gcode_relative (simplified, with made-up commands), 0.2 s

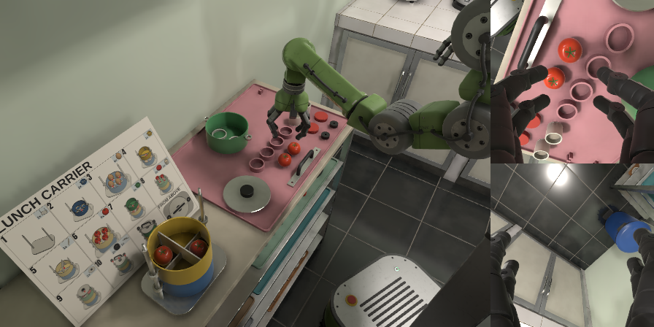R 409 -398 201, 0 0 -100, 42 91 0, 126, tips 18 -74 147, 18 74 147, -18 74 147, -18 -74 147. L 481 265 124, 1 4 -100, 59 81 3, 51, tips 19 33 147, 18 -34 146, -18 -34 146, -18 34 146. Base. Camera -171 815 859, 59 -37 -72, -53 -85 0

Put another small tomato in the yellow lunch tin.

T2 G91 G1 X10.9 Y-27.8 Z-21.6 A0.5 B-0.2 C3.8 S51.7
